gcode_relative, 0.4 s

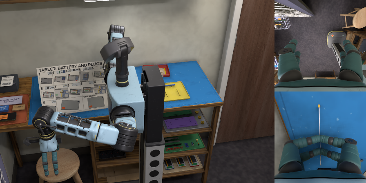R 37 -698 853, 0 0 -100, -5 100 0, 0, tips 19 -5 108, 19 4 108, -19 4 108, -19 -5 108. L 387 408 1190, 0 0 -100, 0 -100 0, 112, tips 19 66 131, 19 -66 131, -19 -66 131, -19 66 131. Base. Camera 207 1409 2227, -13 -80 -59, -99 16 1

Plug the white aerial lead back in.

T1 G91 G1 X31.3 Y3.3 Z17.8
